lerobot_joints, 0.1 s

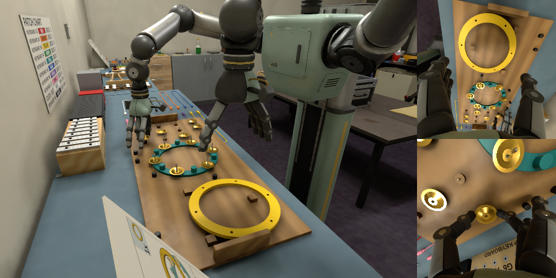R joints 106 20 -121 77 -67 20 93, 627 -155 861, 2 2 -100, 58 82 3, 37, tips 0 -29 145, 23 85 142, 0 26 147, -23 80 144. L joints 136 43 -128 107 -77 29 -34, 510 280 1013, 0 0 -100, 100 0 0, 126, tips 0 76 145, 23 -74 147, 0 -74 147, -23 -74 147. Torso joints 659. Base. Camera 769 685 1239, -39 -81 -43, -90 44 0
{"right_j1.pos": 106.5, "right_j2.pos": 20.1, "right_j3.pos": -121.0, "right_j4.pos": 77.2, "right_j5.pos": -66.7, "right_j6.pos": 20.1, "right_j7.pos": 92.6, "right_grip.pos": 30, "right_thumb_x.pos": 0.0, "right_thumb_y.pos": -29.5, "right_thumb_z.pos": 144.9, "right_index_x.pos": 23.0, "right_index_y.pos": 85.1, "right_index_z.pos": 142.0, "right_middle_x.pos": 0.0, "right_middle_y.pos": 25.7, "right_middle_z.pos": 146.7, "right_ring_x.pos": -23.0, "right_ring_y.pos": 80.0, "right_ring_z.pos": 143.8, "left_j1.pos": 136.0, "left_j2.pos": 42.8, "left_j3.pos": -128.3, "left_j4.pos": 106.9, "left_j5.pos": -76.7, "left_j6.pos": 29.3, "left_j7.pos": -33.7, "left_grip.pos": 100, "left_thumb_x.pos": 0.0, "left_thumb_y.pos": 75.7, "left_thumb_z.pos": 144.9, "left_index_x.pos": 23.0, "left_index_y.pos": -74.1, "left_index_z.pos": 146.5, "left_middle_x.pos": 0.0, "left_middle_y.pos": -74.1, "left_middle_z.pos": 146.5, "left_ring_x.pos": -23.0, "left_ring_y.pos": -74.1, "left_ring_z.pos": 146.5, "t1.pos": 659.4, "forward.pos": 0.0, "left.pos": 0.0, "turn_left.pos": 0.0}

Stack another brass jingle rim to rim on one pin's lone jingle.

{"right_j1.pos": 107.9, "right_j2.pos": 20.1, "right_j3.pos": -120.5, "right_j4.pos": 77.1, "right_j5.pos": -68.1, "right_j6.pos": 21.2, "right_j7.pos": 92.2, "right_grip.pos": 18, "right_thumb_x.pos": 0.0, "right_thumb_y.pos": -23.6, "right_thumb_z.pos": 143.0, "right_index_x.pos": 23.0, "right_index_y.pos": 83.3, "right_index_z.pos": 142.9, "right_middle_x.pos": 0.0, "right_middle_y.pos": 16.3, "right_middle_z.pos": 144.3, "right_ring_x.pos": -23.0, "right_ring_y.pos": 81.1, "right_ring_z.pos": 143.8, "left_j1.pos": 136.0, "left_j2.pos": 42.8, "left_j3.pos": -128.2, "left_j4.pos": 106.9, "left_j5.pos": -76.7, "left_j6.pos": 29.3, "left_j7.pos": -33.7, "left_grip.pos": 100, "left_thumb_x.pos": 0.0, "left_thumb_y.pos": 75.8, "left_thumb_z.pos": 144.9, "left_index_x.pos": 23.0, "left_index_y.pos": -74.1, "left_index_z.pos": 146.5, "left_middle_x.pos": 0.0, "left_middle_y.pos": -74.1, "left_middle_z.pos": 146.5, "left_ring_x.pos": -23.0, "left_ring_y.pos": -74.1, "left_ring_z.pos": 146.5, "t1.pos": 659.4, "forward.pos": 0.0, "left.pos": 0.0, "turn_left.pos": 0.0}
